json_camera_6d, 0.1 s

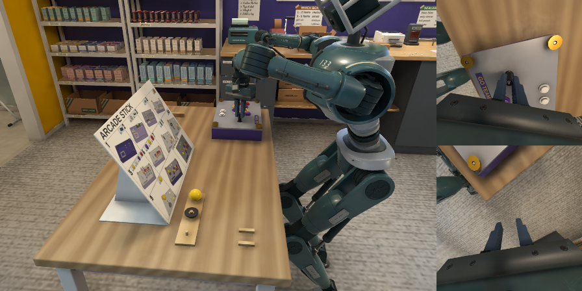R 208 -325 1504, 0 87 49, -88 -23 41, 29. L 88 -128 1219, 1 87 48, -86 -24 45, 13. Base. Camera 572, 0 -87 -49
{"right": {"position": [0.208, -0.325, 1.504], "rotation": [-0.473, 0.430, -0.769, -0.881, -0.233, 0.412], "gripper": 0.029}, "left": {"position": [0.088, -0.128, 1.219], "rotation": [-0.513, 0.419, -0.750, -0.859, -0.244, 0.451], "gripper": 0.013}, "base": [0.000, 0.000, 0.000]}

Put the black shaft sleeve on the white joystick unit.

{"right": {"position": [0.208, -0.325, 1.504], "rotation": [-0.473, 0.430, -0.769, -0.881, -0.233, 0.412], "gripper": 0.029}, "left": {"position": [0.088, -0.123, 1.222], "rotation": [-0.512, 0.419, -0.750, -0.859, -0.245, 0.450], "gripper": 0.000}, "base": [0.000, 0.000, 0.000]}
